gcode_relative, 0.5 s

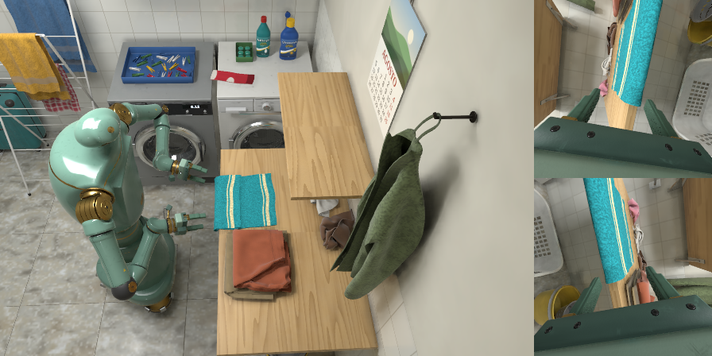R 430 -124 891, 94 25 -22, 21 4 98, 77. L 429 131 892, 94 -25 -22, -21 4 -98, 78. Base. Camera 615 -1070 2450, 6 60 -80, 100 -6 3

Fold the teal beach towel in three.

T1 G91 G1 X-0.9 Y0.4 Z-42.2 A-0.1 B-1.8 C0.0 S77.5
T2 G91 G1 X-1.0 Y-2.1 Z-41.3 A0.0 B-1.5 C0.0 S77.5
